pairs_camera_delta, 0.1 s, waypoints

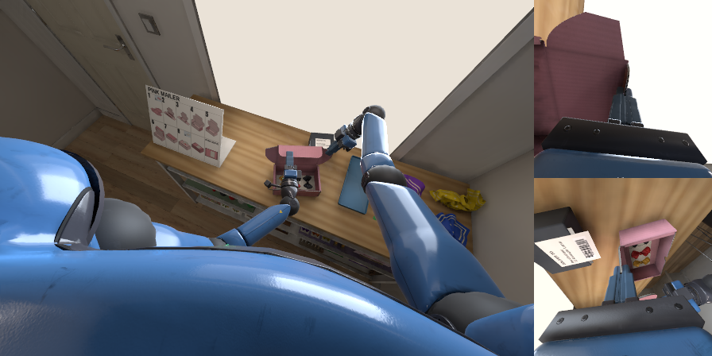R 276 -117 865, -47 47 74, -5 83 -56, 2. L 96 -98 825, 5 -91 41, 0 -41 -91, 2. Camera 874, 0 -47 -88

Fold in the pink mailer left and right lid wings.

R: position x=+1 y=+0 z=+0 rotation rx=-0.1 ry=+0.2 rz=+0.1 grip=-2 | L: position x=-1 y=+3 z=+8 rotation rx=+6.5 ry=-0.2 rz=-0.5 grip=-2
